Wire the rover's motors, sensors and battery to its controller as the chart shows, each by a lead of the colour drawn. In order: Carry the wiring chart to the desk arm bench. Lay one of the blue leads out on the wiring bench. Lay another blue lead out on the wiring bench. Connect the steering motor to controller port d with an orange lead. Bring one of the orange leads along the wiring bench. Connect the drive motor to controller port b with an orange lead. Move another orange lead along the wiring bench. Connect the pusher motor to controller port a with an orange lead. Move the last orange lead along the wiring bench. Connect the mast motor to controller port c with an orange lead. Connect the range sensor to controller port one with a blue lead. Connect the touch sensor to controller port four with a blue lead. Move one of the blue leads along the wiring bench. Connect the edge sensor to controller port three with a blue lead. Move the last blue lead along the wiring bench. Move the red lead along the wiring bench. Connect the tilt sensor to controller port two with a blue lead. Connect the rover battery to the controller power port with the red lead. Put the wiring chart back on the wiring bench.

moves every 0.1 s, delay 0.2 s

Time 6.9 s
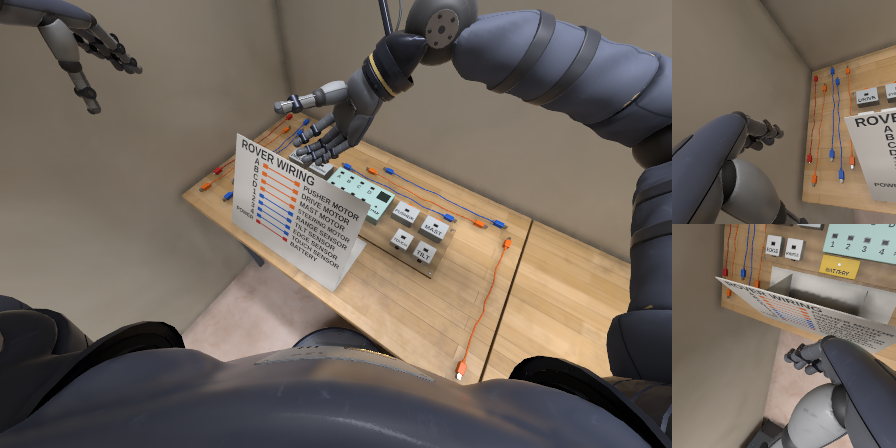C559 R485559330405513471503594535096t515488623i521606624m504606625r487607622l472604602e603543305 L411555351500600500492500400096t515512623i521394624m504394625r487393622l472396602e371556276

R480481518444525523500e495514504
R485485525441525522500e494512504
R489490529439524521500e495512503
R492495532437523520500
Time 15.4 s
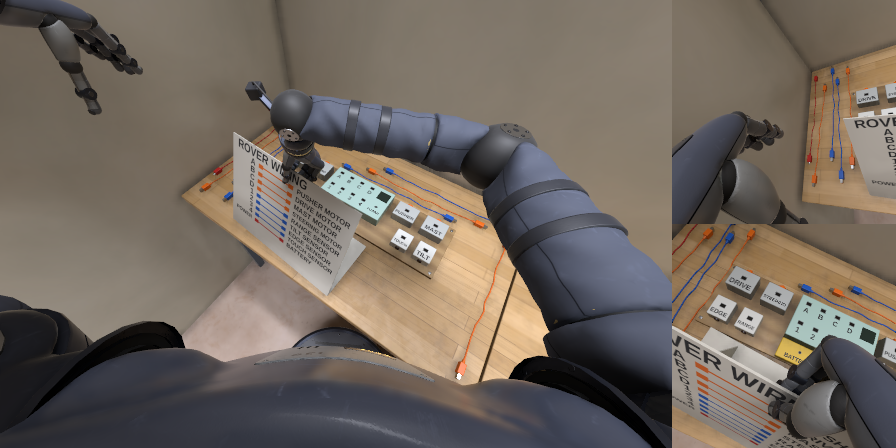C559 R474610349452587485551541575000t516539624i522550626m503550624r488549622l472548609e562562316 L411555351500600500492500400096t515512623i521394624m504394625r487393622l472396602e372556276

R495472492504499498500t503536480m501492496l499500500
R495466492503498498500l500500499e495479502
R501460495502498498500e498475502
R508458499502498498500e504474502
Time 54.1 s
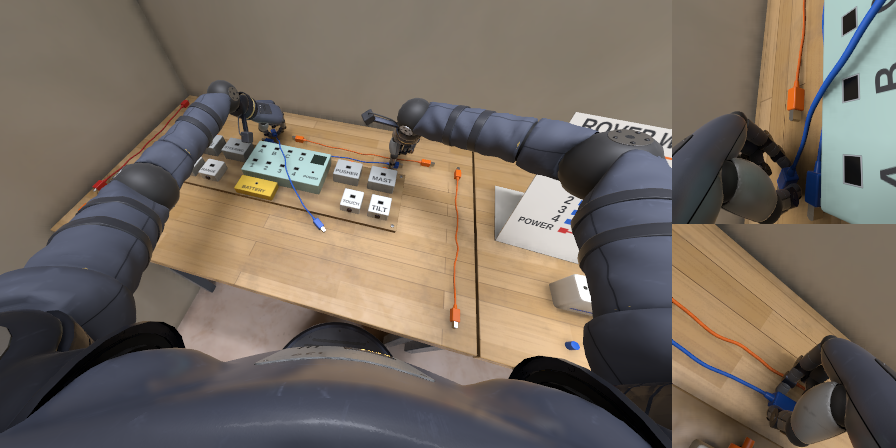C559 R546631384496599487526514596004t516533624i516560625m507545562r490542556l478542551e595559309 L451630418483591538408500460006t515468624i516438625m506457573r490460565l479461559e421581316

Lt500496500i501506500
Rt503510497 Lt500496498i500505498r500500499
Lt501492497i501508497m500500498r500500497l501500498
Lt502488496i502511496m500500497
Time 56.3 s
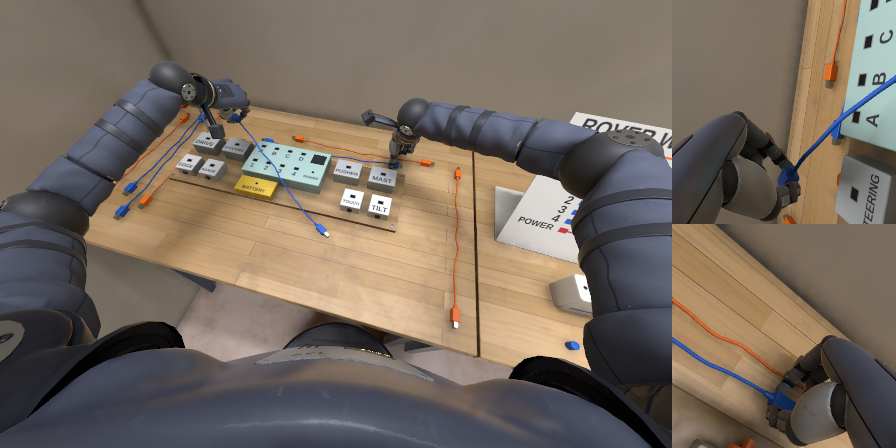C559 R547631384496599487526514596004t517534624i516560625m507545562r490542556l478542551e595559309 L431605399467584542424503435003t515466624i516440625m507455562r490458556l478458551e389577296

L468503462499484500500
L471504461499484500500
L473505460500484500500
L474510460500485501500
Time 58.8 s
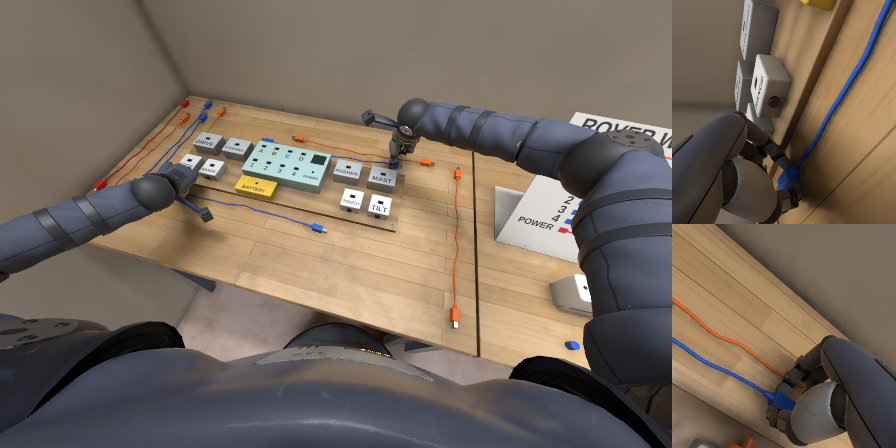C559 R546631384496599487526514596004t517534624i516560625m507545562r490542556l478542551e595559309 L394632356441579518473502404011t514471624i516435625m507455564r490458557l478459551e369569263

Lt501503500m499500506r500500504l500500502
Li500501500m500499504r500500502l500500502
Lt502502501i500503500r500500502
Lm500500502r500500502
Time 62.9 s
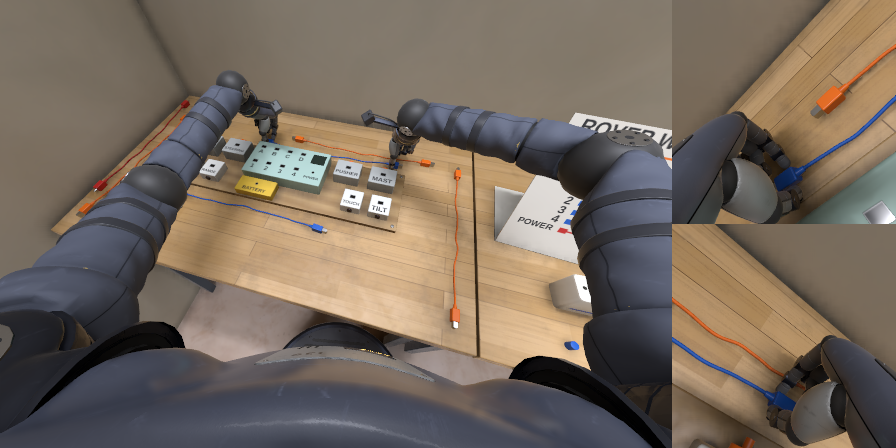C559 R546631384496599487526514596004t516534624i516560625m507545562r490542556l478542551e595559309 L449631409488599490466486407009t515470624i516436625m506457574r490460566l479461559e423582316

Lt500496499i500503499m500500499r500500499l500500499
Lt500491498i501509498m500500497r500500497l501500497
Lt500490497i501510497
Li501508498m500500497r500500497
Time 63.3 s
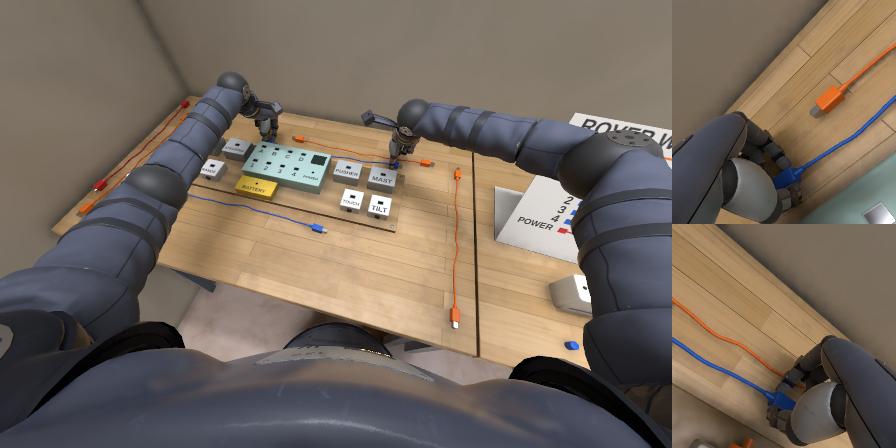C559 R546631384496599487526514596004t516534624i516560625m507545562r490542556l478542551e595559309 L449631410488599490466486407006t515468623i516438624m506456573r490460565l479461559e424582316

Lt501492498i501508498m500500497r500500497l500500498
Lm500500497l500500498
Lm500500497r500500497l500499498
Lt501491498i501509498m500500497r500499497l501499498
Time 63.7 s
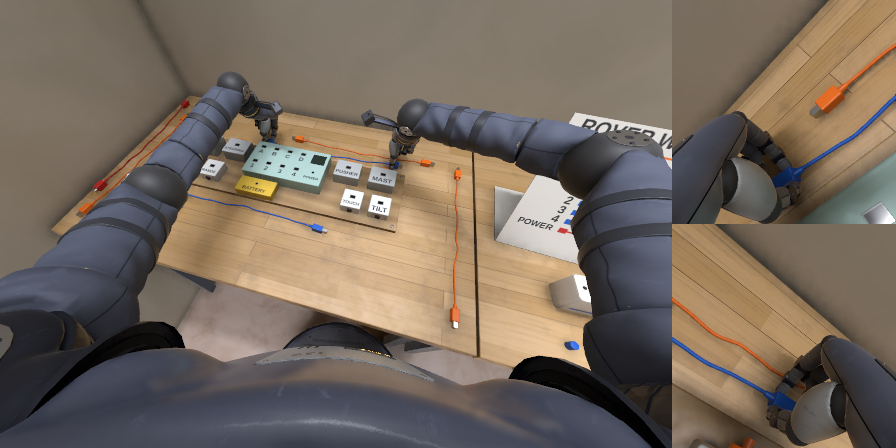C559 R546631384496599487526514596004t516534624i516560625m507545562r490542556l478542551e595559309 L449631410488599490466486407003t515466623i516439624m507456568r490460561l479461555e424582316

R500501500t499512496i501490497 L500499500t501490497i502510497m500500497l500499498
R500491499t500515495i502487496 L500489499t501486495i502514495m500500497l500499498
R498478498t500516494i502486495 L499477498m500499498r499499499e491491501
R494464492i502485495 L497465493t502485495i503515494l500499499
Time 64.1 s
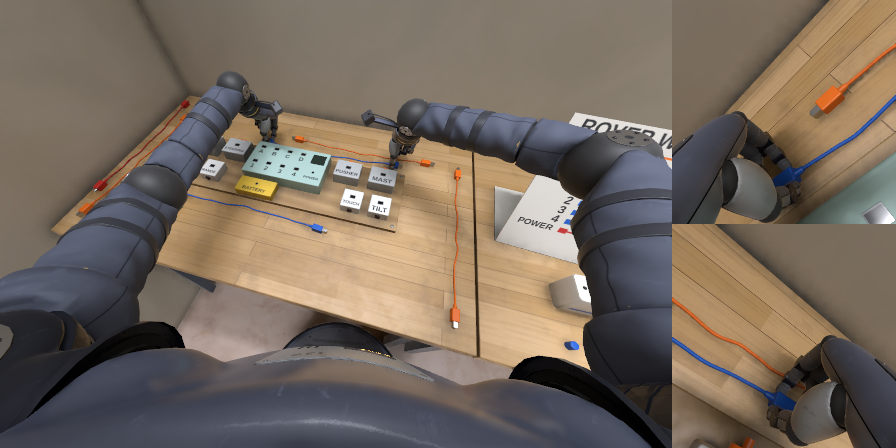C559 R546630384496599486526514596003t515535624i516561625m507545562r490542556l478542551e595559309 L449629409488599490466486407003t515466623i516440625m507456564r490459558l479459552e423582316

R490457485t502515495i502484495 L493458485i503515495r500499499
R485459474 L489460475500499500500
R481465465500501500500 L485466467
R478474458 L481475460499499500500r500499499
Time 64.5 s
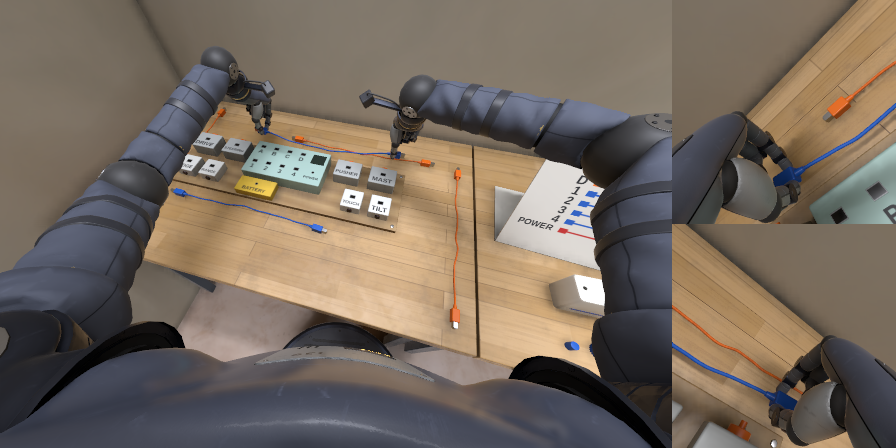C559 R543616379496599487526514596003t515536623i515561625m507545562r490542556l478542551e598553308 L447615405488599490466487407003t515465623i517440625m507455563r490458557l478458551e417579315

R477482455e504484497 L478482456
R476489452499501499500e499486500 L478490454499499500500e461501470
R475494451e494492503 L477494454
R474498451e493495504 L476497454499499500500
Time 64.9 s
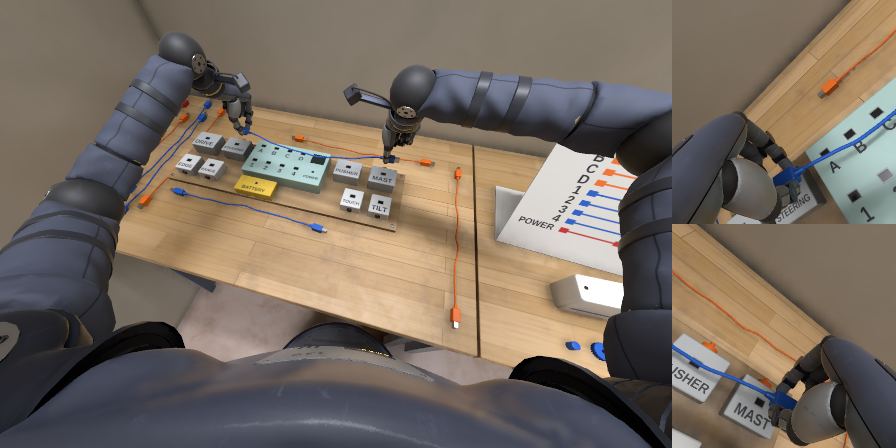C559 R534604361496599488527513595003t515535623i515561626m507545562r490542556l478542551e601545306 L439604387488599491468487406003t515465623i517439625m507455563r490458556l478458551e401579306

R475501450 L477501453
R476503450499501500500 L477503453499499500500
R475505450 L477505454
R476510451499501500500e477504511 L477510454499499499500
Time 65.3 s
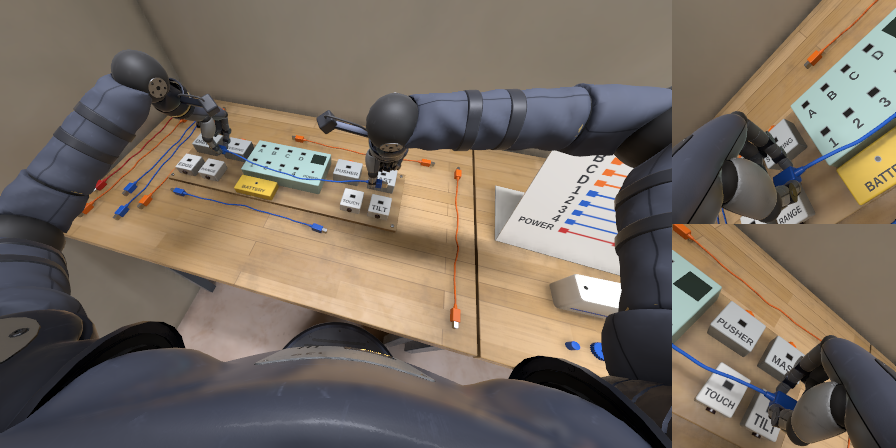C559 R523604340497599487528513595003t515535623i515561626m507545562r490542556l478542551e598543308 L429604367488599490469487406003t515465623i517439625m507455563r490458556l478458551e385578290

R478515453 L477515456499499499500e471468450
R483526461 L482526464499499500500e477464456
R489537471 L488536474
R495542482 L493542483
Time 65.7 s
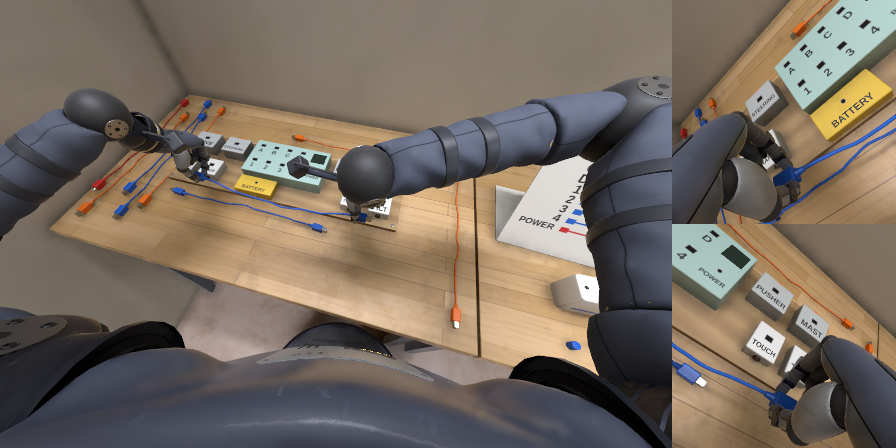C559 R513609319496599487529513595003t515535623i515561626m507545562r490542556l478542551e589546312 L419609348488599490471487405003t515465623i517439625m507455563r490458556l478458551e371569269

R498539491 L496539492
R500532495 L498531496
R500524497 L499524497
R500513499t503514496i503483494r500501500 L499513499t503486496r499499500
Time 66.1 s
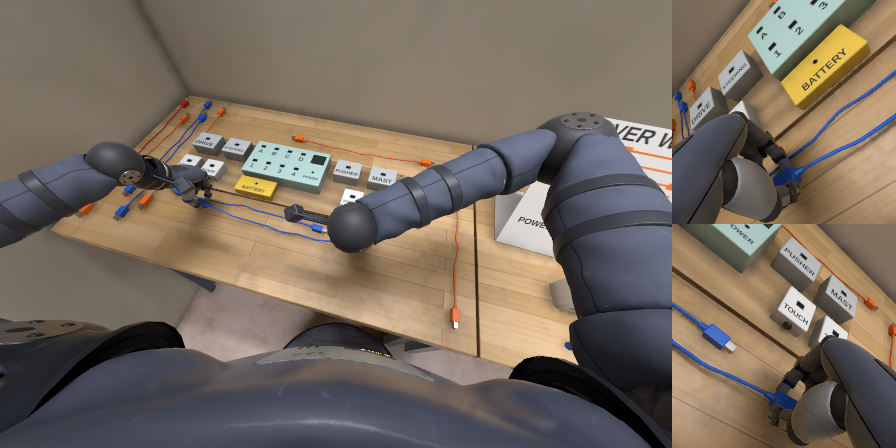C559 R511627312496599486529514595003t515536623i515561626m507545562r490542556l478542551e582557314 L416626342488599489471486405003t515465623i517439625m507455563r490458556l478458551e367562260

L500505500
hold
R500502500
R500500500 L500501500
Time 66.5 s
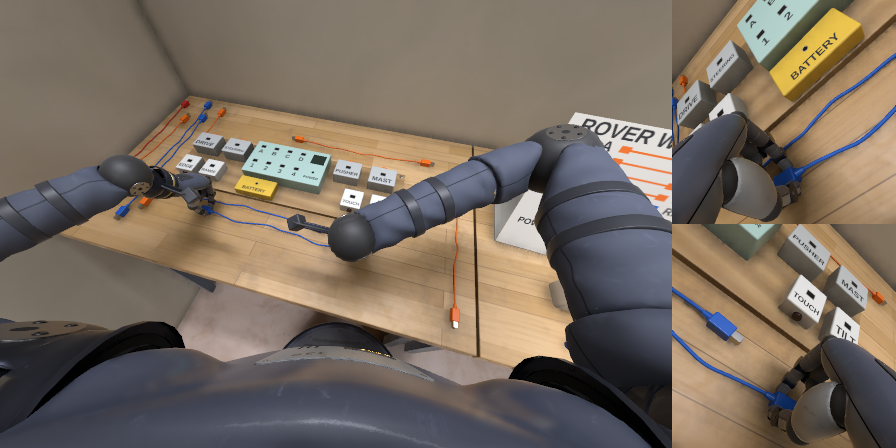C559 R511631312496599487529514595003t515534624i516560625m507545562r490543556l478542551e581561314 L416631342488599489471486405003t516466624i517440625m507455563r490457556l478458551e367564260

hold
hold
hold
hold
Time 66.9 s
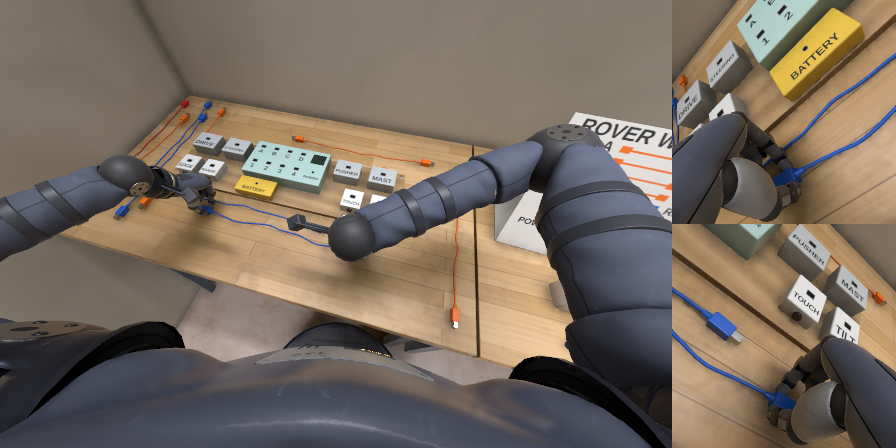C559 R511631312496599487529514595003t515534624i516560625m507545562r490543556l478542551e581561314 L416631341488599489471486405003t516466624i517440625m507455563r490457556l478458551e368564260

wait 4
Rt501508498i501492498 Lt501492498i500507498
Rt499500500i500499500 Lt500499500i500501500
Rt500499500i500501500 Lt500501500i500498500
Rt500498500i500503500 Lt500502500i500497500
Rt501497500i500504500 Lt500503500i500496500
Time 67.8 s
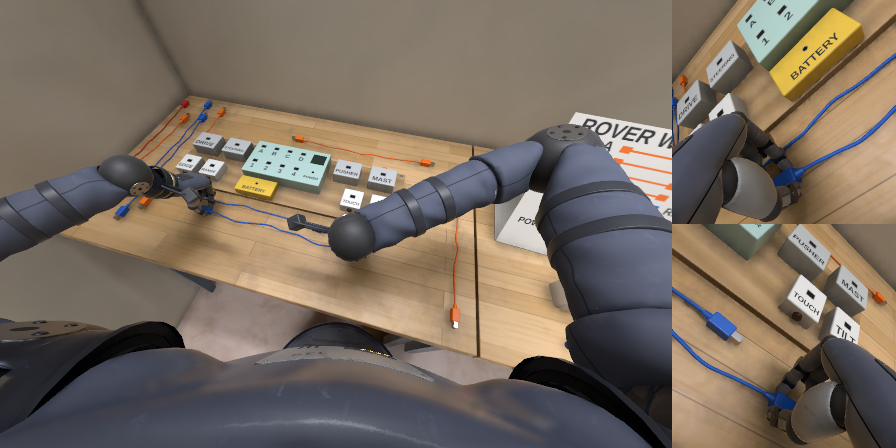C559 R511631312496599486529514595005t515533624i516561626m507545562r490543556l478542551e581561314 L416631341488599489471486405004t516467624i516440625m507455563r490457556l478458551e367564260

Rt500495500i499506500m500500502r500499502l500499501 Lt500503499i500496500
Rt500495500i499507500m500497504r500500504l501498505 Li500495500
Ri499506500m500500505r500499504l500499504
Ri499505500m500498505l500499503 Li500496501
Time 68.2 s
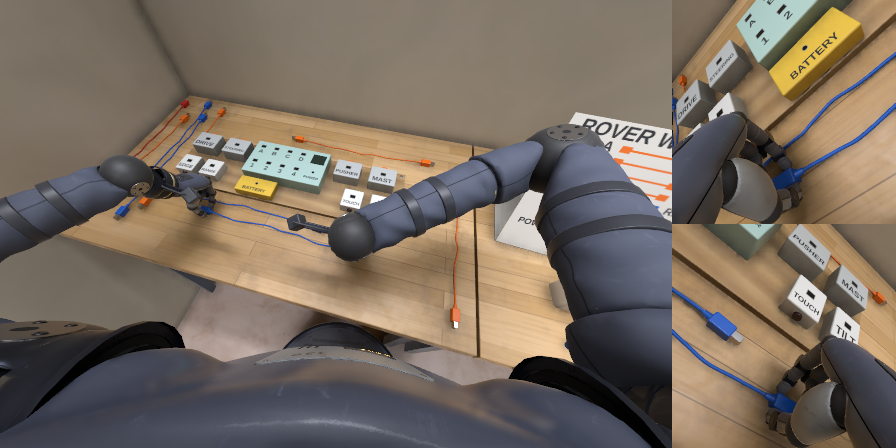C559 R511631312496599486529514595010t515529625i516563625m507545563r490543556l478541551e581561314 L416631341488599489471486405009t515470624i517437625m507455563r490457556l478458551e368564260

Ri499504501m500500507r500497504l500499504
Rr500498504l501499504
Ri500503501r500499505
Rm500500502r500500502
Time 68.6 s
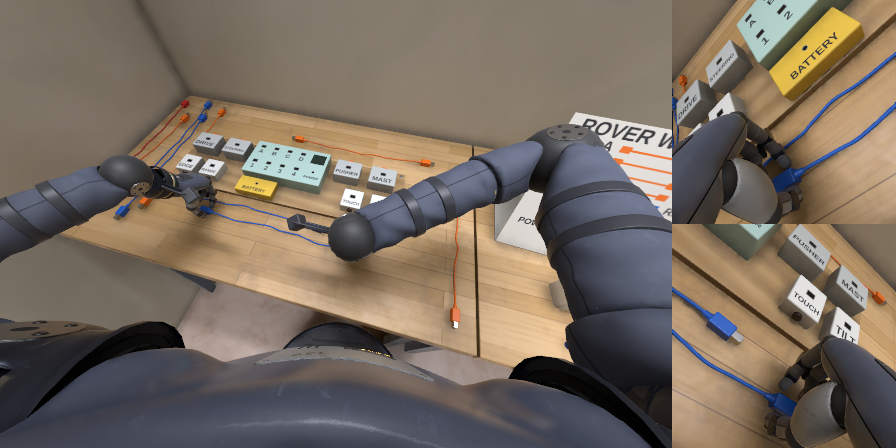C559 R511631312496599487529514595014t515526624i515568625m507543570r490541561l478539556e581561314 L416631341488599489471486405011t515471623i517435625m507455563r490457556l478458551e368564260

Rm500500502r500500502l500500501
hold
R501494501t500498500i499505500 L501494501t500504501i499494501m500501505r500502503l500501501
R502482503 L502481502i499492501m500500506r500501503l501502505
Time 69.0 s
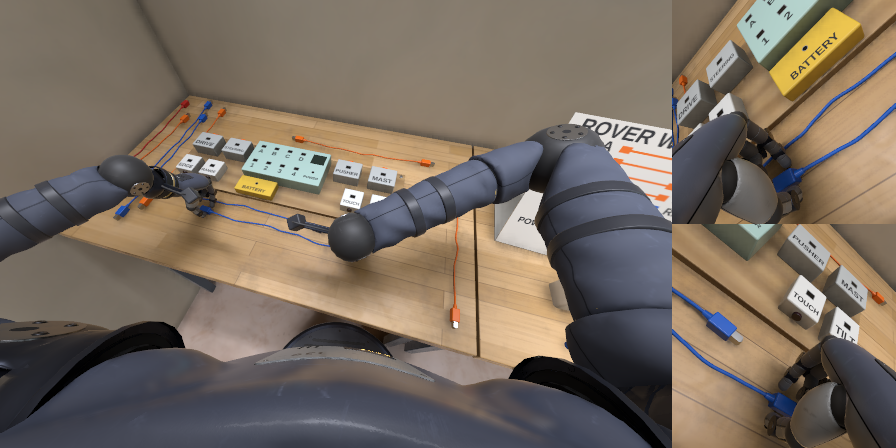C559 R511631312496599487529514595014t515526624i515568625m507543574r490540566l479539559e581561314 L416631341488599489471486405011t515471623i517434625m507455563r490457556l478458551e368564260

R505470507500500498500i500501500 L506468507501500502500i499497500m500500506r500502506l500501504
R511461513499500496500i500497500 L512460513502500504500i499501499m499500506r500500504l500501503
R517461522499500493500 L519461520502500505500i499503500r500500502l500500502
R523466531499500491500i500498500 L525466528503500506500m500500503r500500502
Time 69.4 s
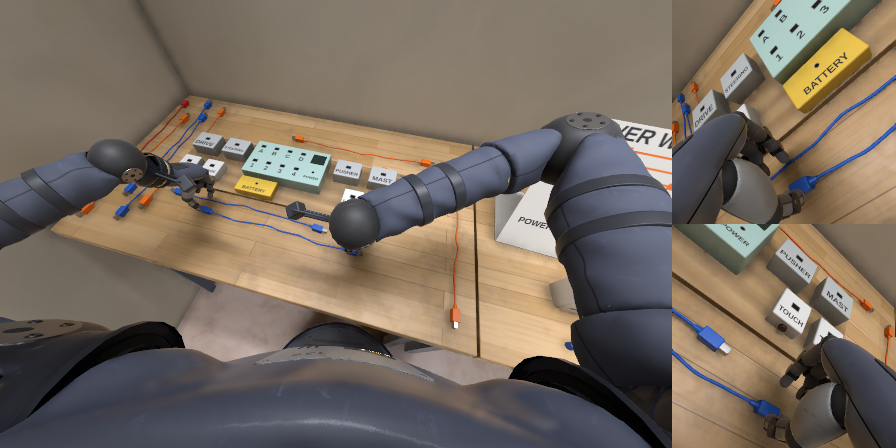C559 R513621314498599486529513595018t515524624i515572626m507543574r490540566l479539560e583557314 L418621343486599490471487405018t515475624i516428626m507456570r490459561l478460555e368564261

R527474536498500490500e514471494 L530473534504500508500i500501500m500500502r500500502l501500502
R530480539498500489500 L534480537504500510500r500500502
R532486541498499489500 L535486538505501510500r500500502l500500502
R533491542498499488500 L536491538505501510500
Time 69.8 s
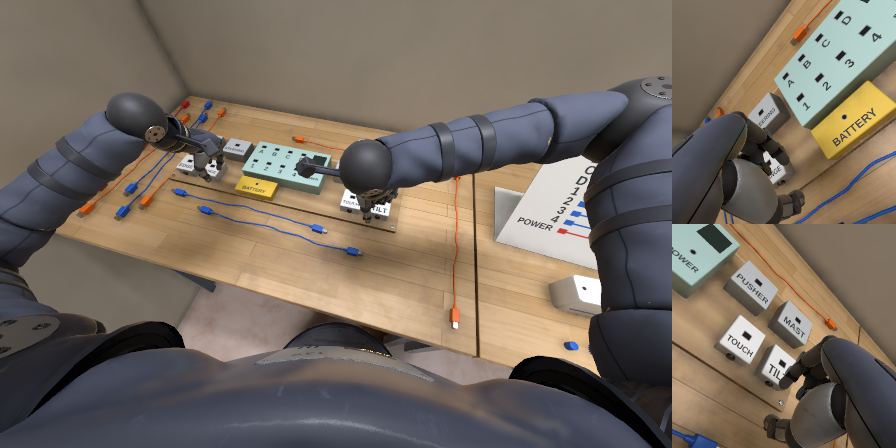C559 R524609327512598484531512594017t515524624i515570626m507543574r490540566l479539560e590545312 L429608356476597495472489405017t515475624i515430626m506456574r490459564l478460558e377577277

R533494542499499488500 L536494538505500510500r500501501l500500501
R533497542499500488500 L536497539506500510500r500501501
R533500542499500488500e496493500 L536500539506501510500
R532501542499499487500 L536502539506501510500
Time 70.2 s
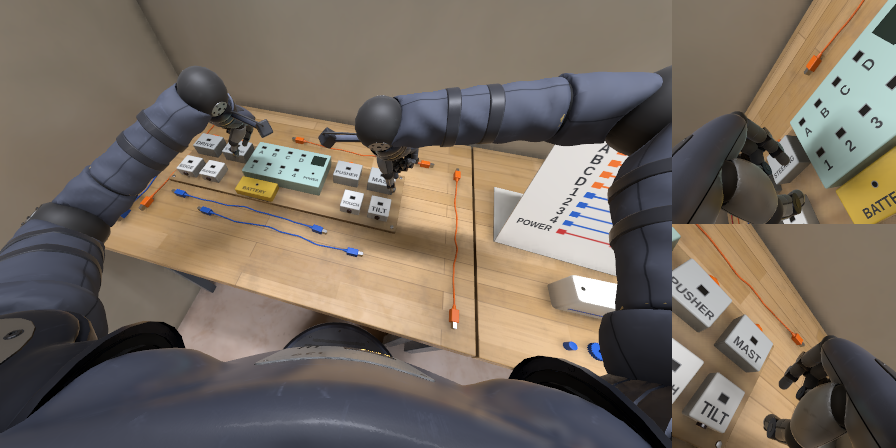C559 R539605345529594481532509594017t515524624i515570626m507543574r490540566l479539560e593540310 L443604373462593502474491404017t515475624i515430625m506456574r490459566l478460559e395583298

R532503542499499487500 L535505540506500510500
R531506542499499488500 L535507540506500510500e545491525
R531511542499499487500 L535512539506501510500
R530516541499499487500 L533516538506501510500
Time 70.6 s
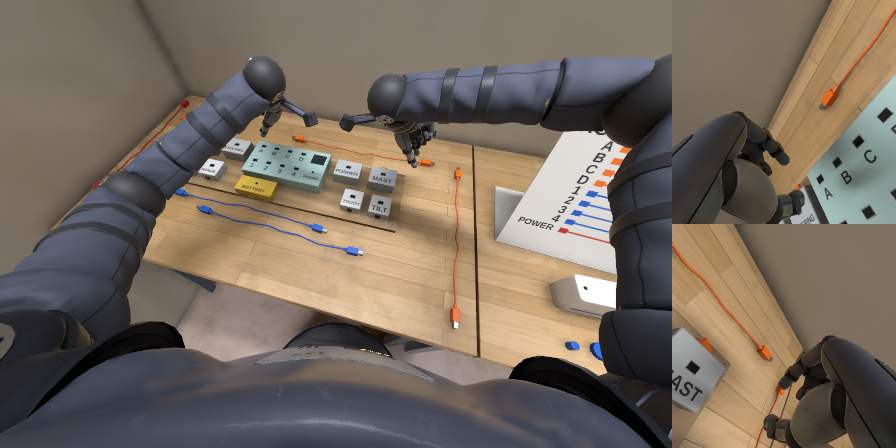C559 R554604364546586479533506594017t515524624i515570626m507543574r490540566l479539560e591537310 L459604391448585509474494403017t515475624i515430625m506456574r490460566l478460559e415582313

R526522537499499488500 L529523535506501510500
R521526531500499489500 L523527530505501509500
R514528522500499491500e477520507 L516529522504501506500
R507527514500499494500 L509528513504501504500
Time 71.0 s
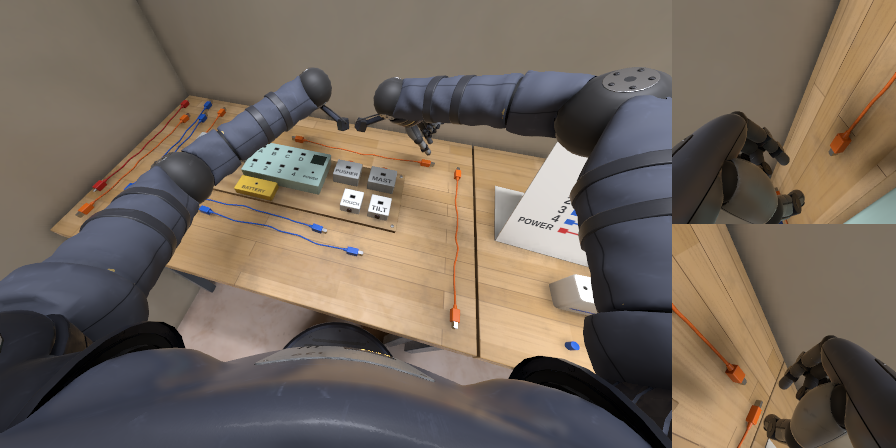C559 R567611381561576476533503594017t515524624i515570626m507543574r490540566l479539560e583543314 L472611407436575515475498403017t515475624i515430625m506456574r490460566l478460559e436579320

R501519508501499497500 L502522506
R499509502 L499512502501501501500
hold
R500501499
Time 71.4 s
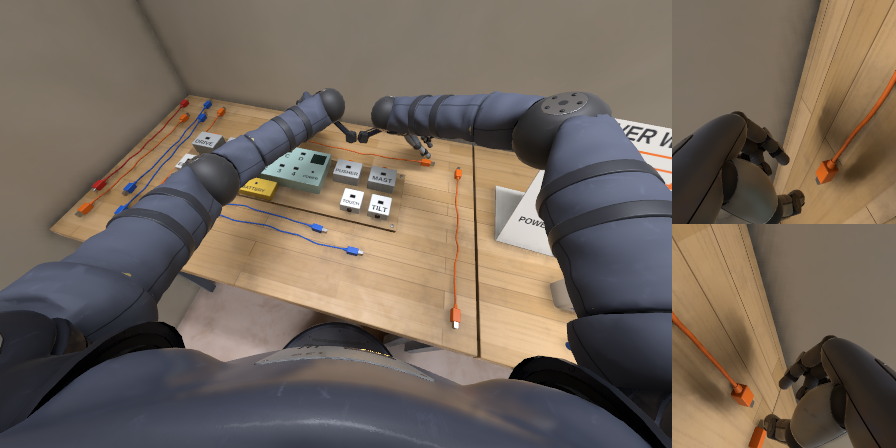C559 R571620386567571476533501595017t515524624i515570626m507543574r490540566l479539560e575551316 L475620412432571518474500403017t515475624i515430625m506456574r490460566l478460559e448580321

hold
hold
hold
R500499499 L500501500
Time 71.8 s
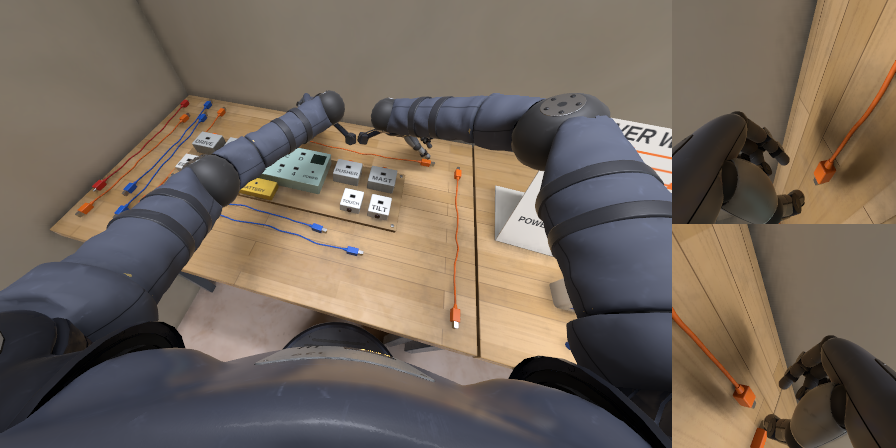C559 R570621386567571477532500595017t515524624i515570626m507543574r490540566l479539560e575551316 L475620412432570519473500404017t515475624i515430625m506456574r490460566l478460559e448581321

hold
hold
hold
R499512499500497499500t500502500i500497500e504512498 L499512500t500498500i500501500
R499523499500495499500t501506499i501493499m500500498r500500498l500500499e505520497 L499523500500499499500t500494499i500506499m500500499r500500499l501500499
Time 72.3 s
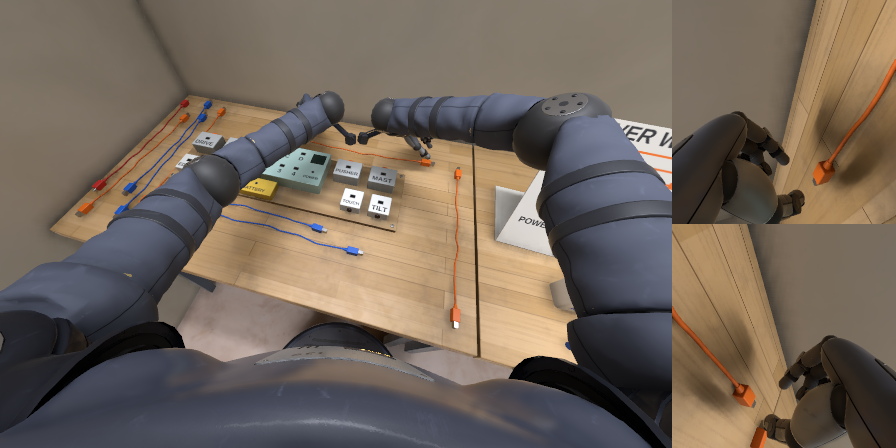C559 R570620386567571477532500595017t515524624i515570626m507543574r490540566l479539560e576551316 L475620412432571519473500404017t515475624i515430625m506456574r490460566l478460559e448581321

R500527499500496500500t500501500i500498500m499500500r499500500l501500500e500518499 L500526500t500499500i500501500m500501500r501500500l501500500
R499521500500498500500t500505499i500495499m500500499r500500499l500500499 L501522500500500500500t500496499i500505499m500500499r500500499
R498513499t499500500i499500500m500501501r500500501l500500501 L501513499t500500501i500501500m500500501r500500501
Rt500503499i500497499m500501500r500501500l500501500 Lt500498500i500502500m500499500r499500500
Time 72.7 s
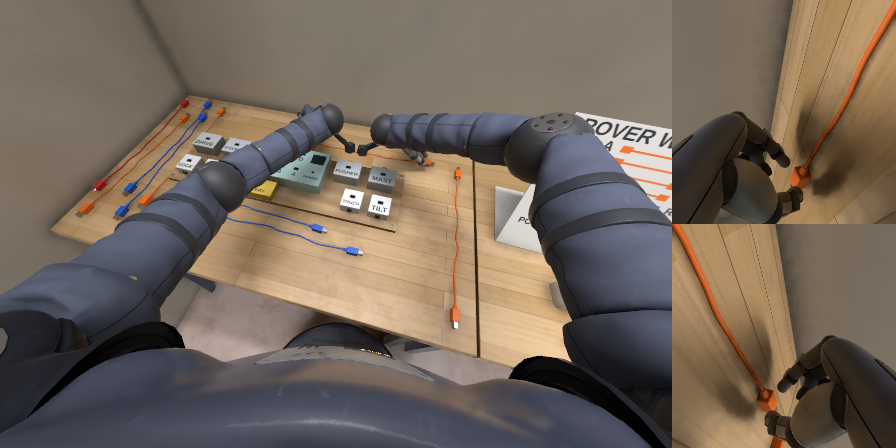C559 R570630386568570480527500596012t515528624i515566625m506543574r490540566l479539559e576558315 L475630412432571518474500403012t515472624i515433625m506457574r490460566l479461559e449583319

Rt500499501i500501501m500500501r500500501l500500501 Lt500494499i500506499m500500498r500500498l500500499
Rt500502501i500498501 Lt501493498m500500497r500500497l500500497
Rt500503501i500497501 Lt500491498i501509498m500500497r500500497
Rt500505500i501494500 Lt500492498i501508498m500500497r500500497l501500498
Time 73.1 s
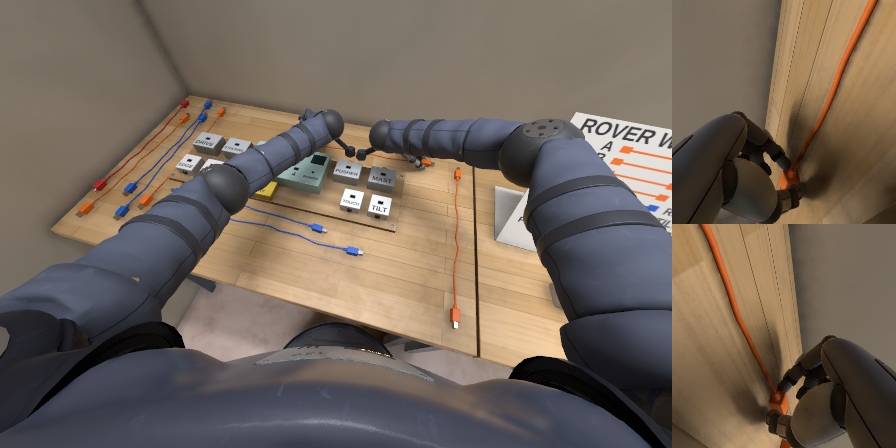C559 R570632386569570481527500596010t515529624i515564626m507543574r490540566l478539560e575560315 L475632412432571518474500403005t516467623i516438624m506457572r490460564l479460558e451584319

Rt500506500i501493500 Lm500500497r500500497l501499498
Rt500501499i501496499 Lt501492498i501508498m500500497r500500497l501499498
Rt501505498i501494497m500500499r500500499l501500499 Lm500500497r500500497l500500498
R500500500t501510497i501490496m500500497r500500497l501500497 Lt501491498i501508498m500500497r500499497l500500498
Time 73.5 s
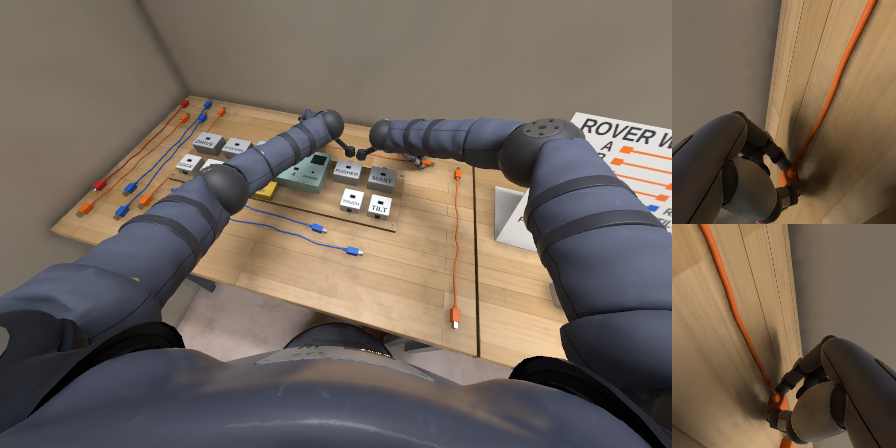C559 R570632386569570481527500596004t515532625i516560627m507543574r490540566l478539560e575560315 L475632412432571518474500403003t515466623i516440624m506456569r490460561l479460555e451584319

Rt501514496i501489496 Li501509497m500500497l500500498
Rt501513496m500500497r500500497l501500497
Rm500500497r500500497l501501497 Lt501490497m500499498r500499498l500499498
Rm500500497r500500497
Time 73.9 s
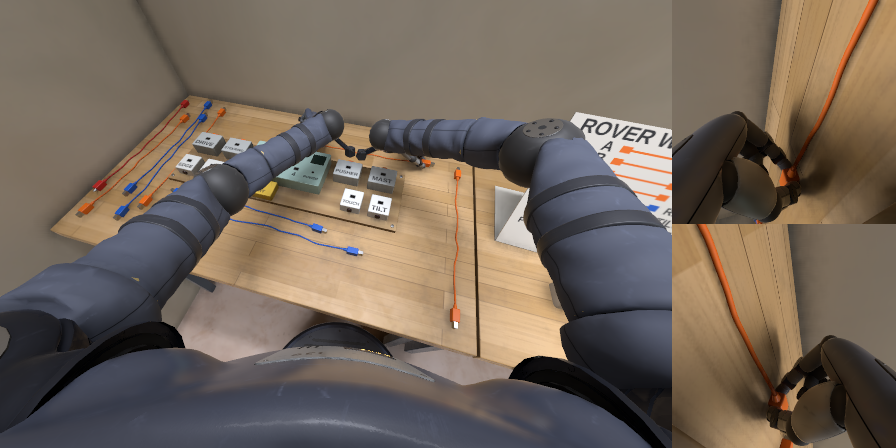C559 R570632386569570481527500596003t515533624i516559625m507543572r490540564l479539557e575560315 L475632412432571518474500403003t515466624i516440625m507456565r490459558l479460552e451584319

Rt501511497m500500497r500500497l500500498
Rm500500497r500500497l500500498 Lm500499499r499498499
hold
Rm500500497r500501498l500501498
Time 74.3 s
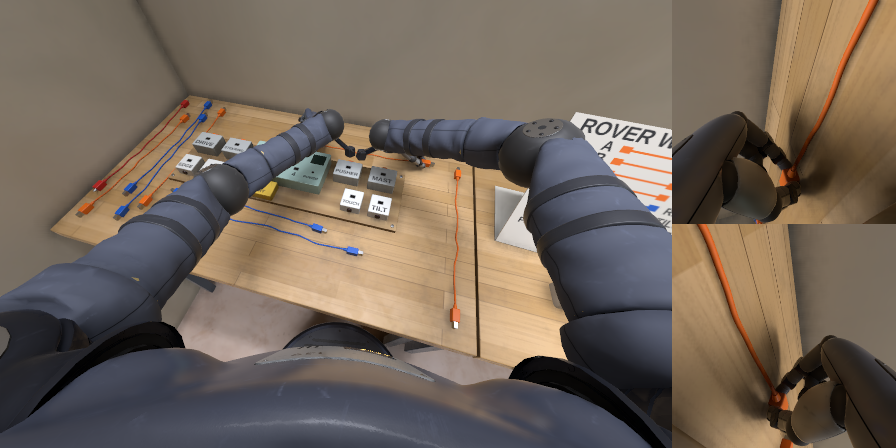C559 R570632386569570481527500596003t515533624i516559625m507544568r490540560l479539554e575560315 L475632412432571518474500403004t515466624i516440625m507455563r490458556l478459551e451584319

hold
Rm500500497r500501498 L500499500
hold
Rm500501498r499501499l500501499
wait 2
R499487499500500503500t502516495i503484495r500502499 L499487498499500498500t501486496i502513496
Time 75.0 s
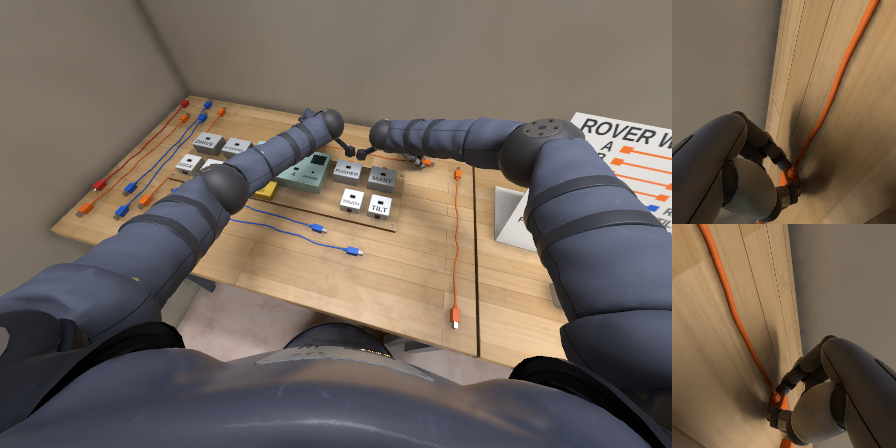C559 R570632386569570481527500596004t515533624i516559625m507544563r490541557l478541551e575560315 L475632412432571518474500403004t515466624i516440625m507455563r490457556l478459551e451584319

R497473498501500506500t502517494i503483494 L496474497498499495500t502485495i503514495
R492462495502501509500 L491463495497499491500t502485495i503515495
R485459491502502513500 L486459492495498487500e468487504
R478461489502502516500 L480461489493498485500
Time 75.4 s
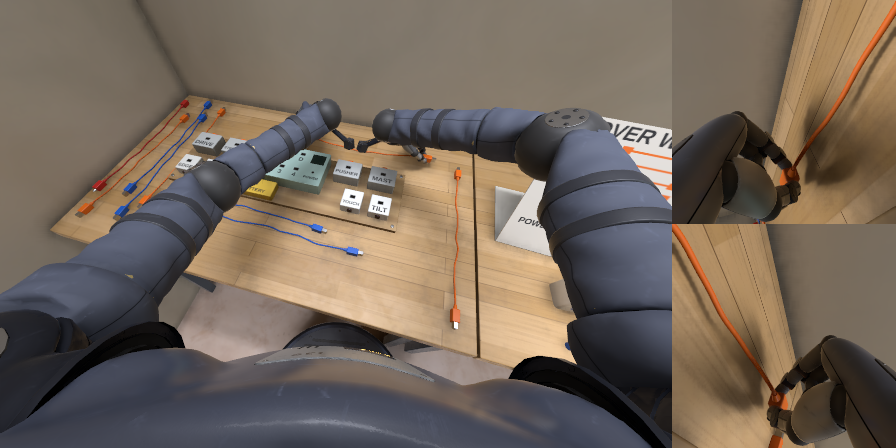C559 R569624385564574482527501596003t515534624i516559626m507545562r490543556l478541551e579556315 L474625411436575516475499403003t515465624i516440625m507455563r490457556l478459551e447583319

R474466488502502517500e516479494 L476466487493498484500
R471472487502503518500e512484495 L473472486493498483500
R469478486502503518500e511490495 L471478485493498482500
R468483486502502518500e511495495 L470483484492498482500
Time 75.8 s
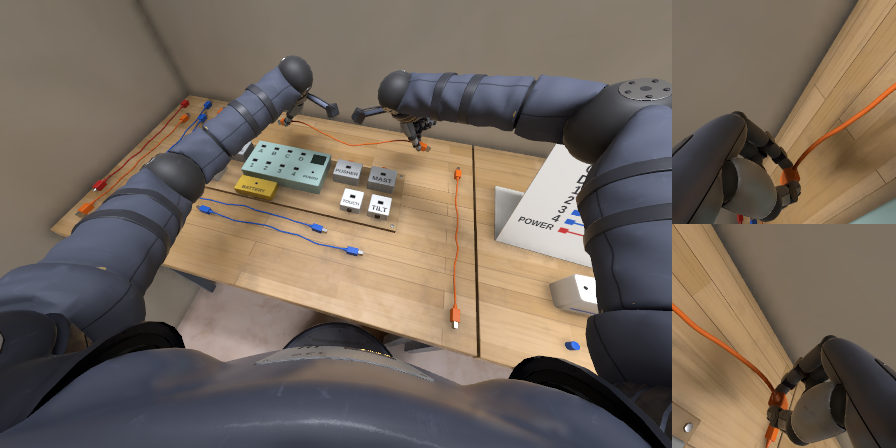C559 R558609381544588483529504596003t515534624i516559626m507545562r490543556l478541551e587546313 L466609406454588508477497403003t515465624i517440625m507455563r490457556l478459551e432579320

R466486486503502519500e509497496 L470486484492498483500
R466489485503503519500e509501496 L470490484492497483500
R465491485502503518500 L469492484493497482500
R465493484502502518500 L468494484493498482500
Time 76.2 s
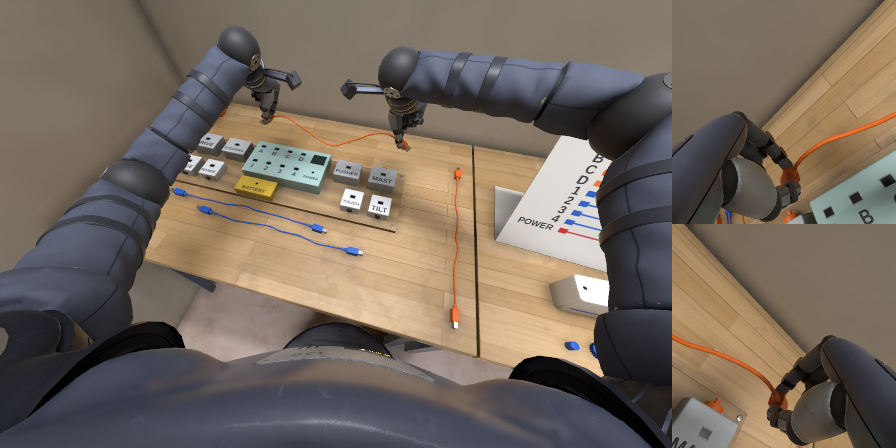C559 R540601374514598487531508595003t515534624i516559626m507545562r490543556l478541551e593543310 L453602398482598495478491403003t515465624i517440625m507455563r490457556l478459551e414579314

R464495484502502518500 L467495484492498483500
R464496484502502518500 L468496483492498483500
R463497485502502519500 L468498484493498483500
R463498486503502519500e501510500 L468499484493498483500
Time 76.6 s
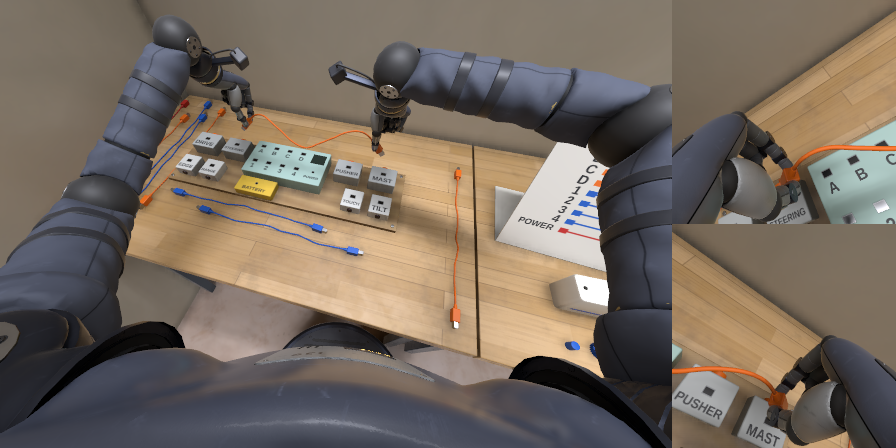C559 R526599368490599490531513594003t515534624i516559626m507545562r490543556l478541551e594545310 L442600391505599486478487403003t515465624i517440625m507455563r490457556l478459551e406580309

R463499486503502518500 L469499484493498483500
R463499486503502518500 L470500485493498483500
R462500488503502519500 L470501486493498483500t503485495
R462502490503502519500 L472502487493498483500
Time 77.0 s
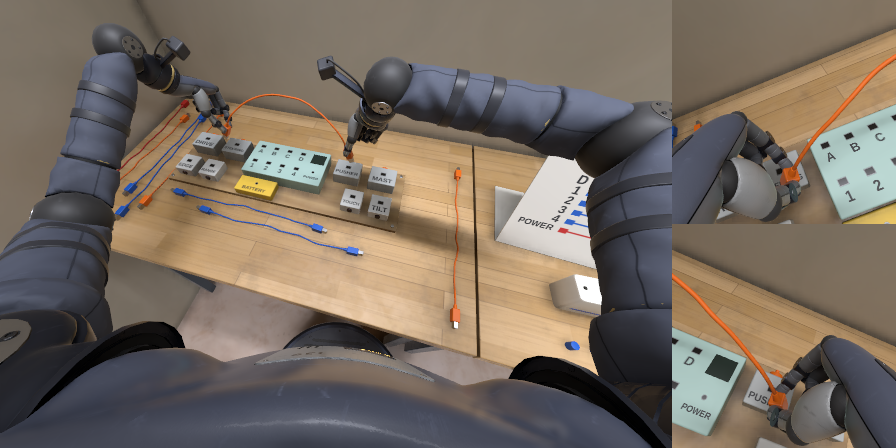C559 R509598362463593495530517594003t515534624i516559626m507545562r490543556l478541551e594550310 L429599384531592477477483404003t515465624i517440625m507455563r490457556l478459551e397582301

R461503492503502518500e491520502 L473503488493498483500
R460506498504502518500e485522503 L477507491494498483500
R460511506505502517500e481525503 L484511497495498483500
R471517522505501511500e479523503 L502517510499499488500
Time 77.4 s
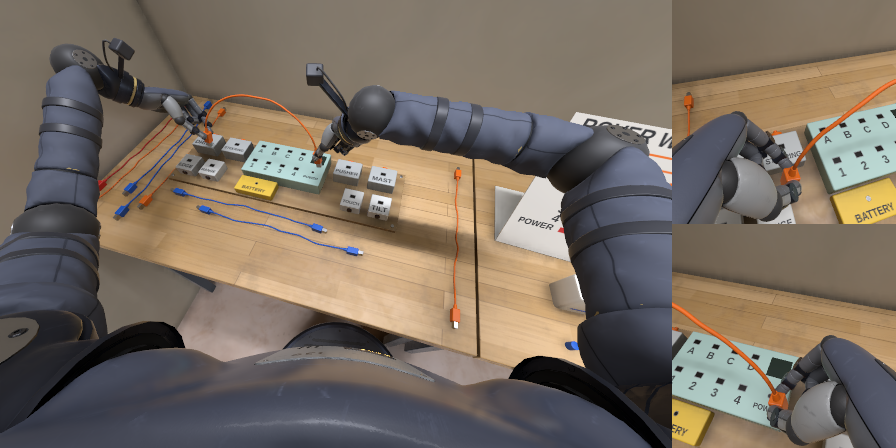C559 R490598358439579500527521594003t515534624i516559626m507545562r490543556l478541551e591559311 L418599378554578469475480405003t516465624i517440625m507455563r490457556l478459551e393583296

R483521536507501504500e478518503 L518521522504500494500
R494520542509500499500e482512502 L524520528507500497500
R501517539510500497500e485508502 L521515529509500498500
R504512532511500497500e492507500 L515511526510500498500
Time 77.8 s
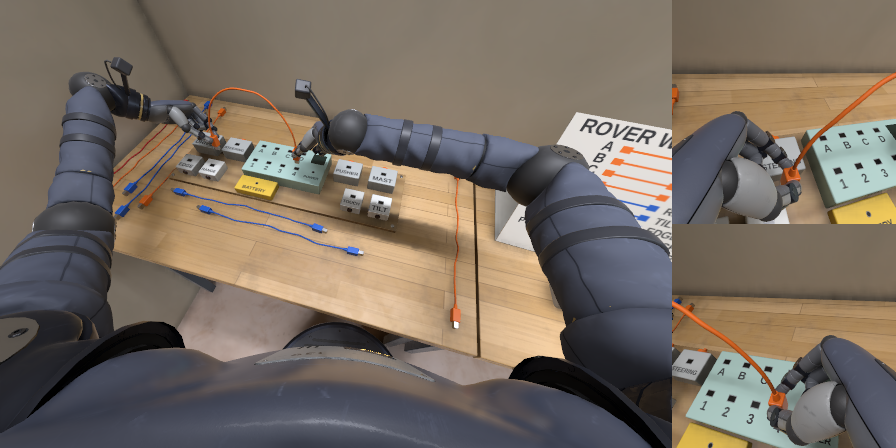C559 R478607371430571509526514596003t515534624i516559626m507545562r490543556l478541551e580569312 L422608386567569472473487405003t516465624i517440625m507455563r490457556l478459551e399585300

R505507525510501497500e494506500 L509507522510499498500
R504503514506501498500e497503500 L505503513506499499500
R502501505
L500500499501500500500
